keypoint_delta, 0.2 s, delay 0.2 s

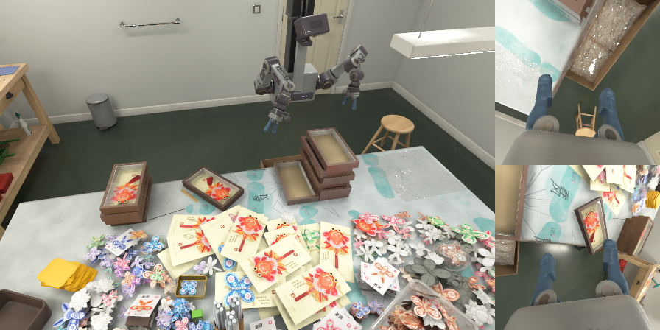R 119 909 1310, -39 82 -41, -57 -57 -59, 72. L 610 894 1544, -6 99 -15, -42 11 90, 72. Base. Camera 1971, 0 66 75, 100 1 0

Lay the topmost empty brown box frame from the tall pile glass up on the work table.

B501526497
